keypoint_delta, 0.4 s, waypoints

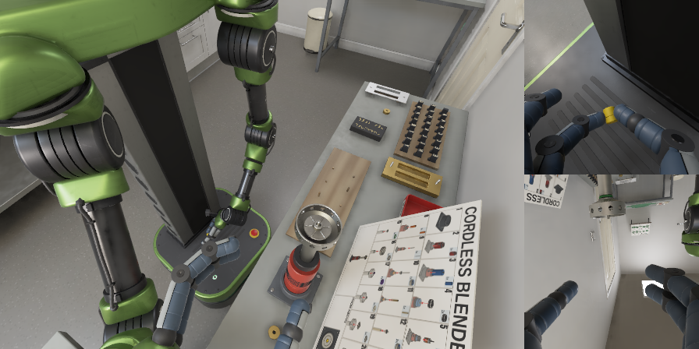R -2 267 71, 64 1 77, -77 0 64, 72, tips 0 -45 146, 12 44 147, -12 44 147. L -245 1106 512, -63 74 -24, -2 29 96, 30, tips 0 11 144, 12 -61 147, -12 -13 147. Base. Camera 1434, 0 79 61, 100 0 0

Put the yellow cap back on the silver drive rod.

R500500500t500500500i500500500m500500500 L519479491500498496500500504t500499499i500500500m500503499 B500500500
